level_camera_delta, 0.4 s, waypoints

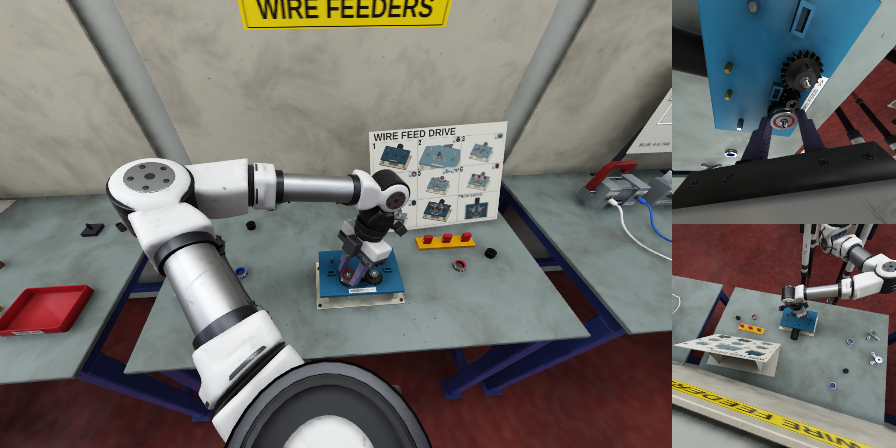R 31 511 322, -30 93 -22, 58 -1 -81, 36. Base. Head -4 47. Camera 600, 0 73 69, 100 0 0

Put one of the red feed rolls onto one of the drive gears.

R500500500500500500521 B500500500 E502500
